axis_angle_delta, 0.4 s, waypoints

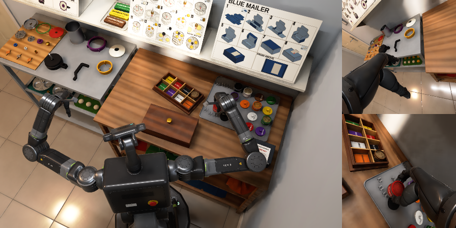R 453 -464 100, 0 -1 -100, 100 -8 0, 43, tips 15 17 124, 24 75 126, 6 75 125, -10 42 56, -22 41 51. L 480 327 229, 0 0 -100, -100 0 0, 96, tips 15 12 123, 21 -106 124, 4 -106 125, -13 -107 122, -28 -104 102. Base. Camera -338 -150 1471, 49 -3 -87, -11 -99 -3

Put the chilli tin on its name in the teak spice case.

right position: 6.8 7.3 1.0; rotation: 0.38 -0.33 -0.86 0.7; gripper: 2.9; thumb: 0.1 1.5 -0.3; index: -0.1 -0.8 -0.1; middle: 0.0 -0.8 -0.2; ring: -0.1 0.1 -0.1; little: 0.1 -0.1 0.1
left position: 0.0 0.0 0.0; rotation: -0.69 -0.64 -0.34 0.1
base: 0.0 0.0 0.0
